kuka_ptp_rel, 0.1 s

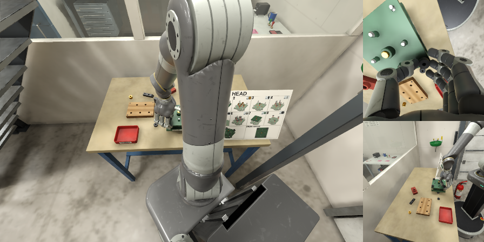R joints 31 11 16 133 -16 43 -137, 423 -101 128, 0 0 -100, -43 90 0, 23, tips 0 -23 175, 30 18 177, 0 24 178, -30 18 177. Torso joints 817. Base. Head -36 55. Camera -2 114 795, 46 -34 -82, -59 -81 0

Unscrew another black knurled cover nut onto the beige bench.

PTP_REL {A1 0.33, A2 -0.24, A3 0.26, A4 0.21, A5 -0.11, A6 -0.18, A7 -2.74}
GRIP(8.3)
